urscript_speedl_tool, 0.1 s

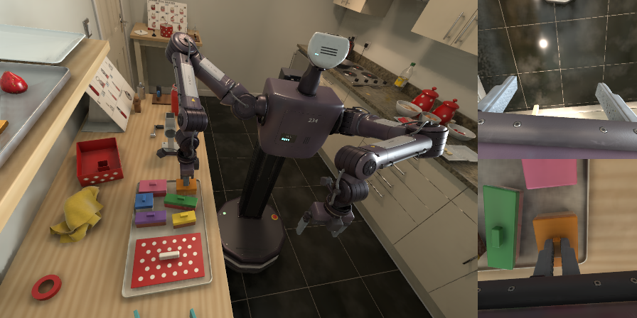R -94 682 600, 0 100 0, -22 0 98, 9. L 356 595 377, 0 100 0, 100 0 2, 110. Base. Camera 739, 11 66 75, 99 -17 0

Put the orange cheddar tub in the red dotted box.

speedl(in_tool([0.003, -0.001, -0.035, 0.00, 0.00, 0.00]), a=5) # right
rq_move(254) # right
speedl(in_tool([0.000, 0.000, 0.000, 0.00, 0.00, 0.00]), a=5) # left
rq_move(0) # left
set_base([0.000, 0.000, 0.00])
